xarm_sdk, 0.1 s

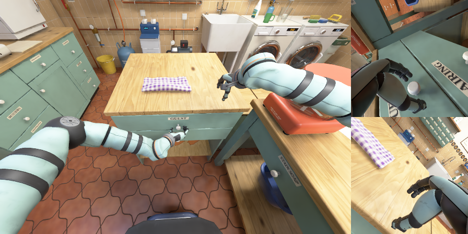R 623 -232 914, 14 0 -99, 99 0 14, 60, tips 12 3 104, 18 75 105, 3 75 105. L 583 -45 698, 91 0 -42, 0 100 0, 53, tips 13 -6 104, 18 -72 106, 3 -72 105. Base. Head -3 34. Camera 225 -6 1236, 64 -4 -77, -5 -100 1
right.set_servo_cartesian([623.4, -232.0, 913.9, 172.2, -0.2, 90.0])
right.set_gripper_position(628)
right.move_thumb(12.4, 3.0, 104.5)
right.move_index(17.9, 75.1, 105.2)
right.move_middle(3.1, 75.2, 105.2)
left.set_servo_cartesian([583.1, -45.2, 697.8, -179.8, 65.1, -179.6])
left.set_gripper_position(564)
left.move_thumb(12.6, -6.4, 104.5)
left.move_index(17.8, -72.4, 105.5)
left.move_middle(3.5, -72.5, 105.1)
base.move(0.0, 0.0, 0.0)
head.move(-3.0, 34.4)

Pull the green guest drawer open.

right.set_servo_cartesian([623.6, -231.7, 913.8, 172.2, -0.2, 90.0])
right.set_gripper_position(633)
right.move_thumb(12.4, 2.6, 104.5)
right.move_index(17.8, 74.5, 105.2)
right.move_middle(3.2, 74.6, 105.3)
left.set_servo_cartesian([588.6, -44.8, 696.7, -179.8, 65.0, -179.6])
left.set_gripper_position(563)
left.move_thumb(12.6, -6.6, 104.5)
left.move_index(17.8, -72.5, 105.5)
left.move_middle(3.5, -72.0, 105.2)
head.move(-3.0, 34.5)
